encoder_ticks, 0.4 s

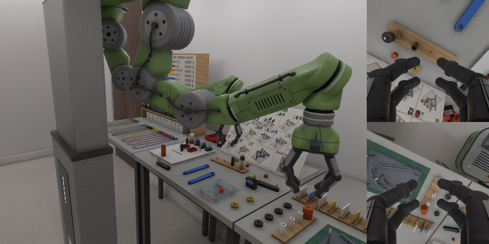R joints 66 -25 84 57 113 156 -70, 236 -550 196, 0 0 -100, -45 89 0, 30, tips 18 -23 146, 18 23 147, -18 23 147, -18 -23 147. L joints -31 17 29 61 127 138 100, 508 -58 110, 0 1 -100, -52 85 1, 25, tips 18 21 147, 18 -20 146, -18 -20 146, -18 21 146. Torso joints 748. Base. Camera -312 -790 480, 59 77 -25, 80 -60 2
2802,1766,3002,2697,3336,3823,1252,30,18,-23,146,18,23,147,-18,23,147,-18,-23,147,1696,2243,2382,2743,3497,3618,3183,25,18,21,147,18,-20,146,-18,-20,146,-18,21,146,748,0,0,2048

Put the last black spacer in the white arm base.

2803,1763,3005,2697,3335,3824,1250,30,18,-23,146,18,23,147,-18,23,147,-18,-23,147,1675,2335,2254,2701,3594,3478,3387,24,18,21,147,18,-20,146,-18,-20,146,-18,21,146,748,0,0,2048
